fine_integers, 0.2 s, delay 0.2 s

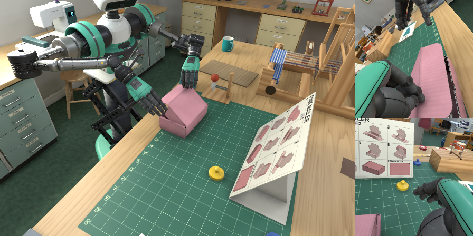R 531 -292 1068, 39 35 -85, 86 -46 21, 96, tips 15 -9 124, 21 102 125, 4 103 126, -12 103 121, -28 101 104. L 529 -65 1035, 10 -21 -97, -29 93 -23, 0, tips 15 -50 121, 24 -46 124, 4 -50 125, -12 -51 121, -28 -53 109. Base. Camera 979 -888 1615, -39 66 -64, 85 53 3
53125,-29217,106845,-24828,-15852,-8175,9600,1507,-907,12361,2138,10244,12535,431,10312,12553,-1242,10304,12138,-2813,10071,10431,52949,-6457,103490,-4611,30204,-3408,0,1472,-5016,12066,2398,-4557,12350,435,-5012,12487,-1214,-5143,12121,-2769,-5309,10923,0,0,0

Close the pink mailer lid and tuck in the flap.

53697,-26729,106951,-23763,-18277,-4317,9600,1512,-917,12358,2132,10244,12546,433,10386,12523,-1238,10319,12135,-2845,10230,10388,52391,-6453,102487,-4685,30138,-4983,0,1840,-6645,11211,1970,-3619,11856,484,-4284,12120,-1212,-5168,12160,-2752,-5331,10922,-4,-1,-1
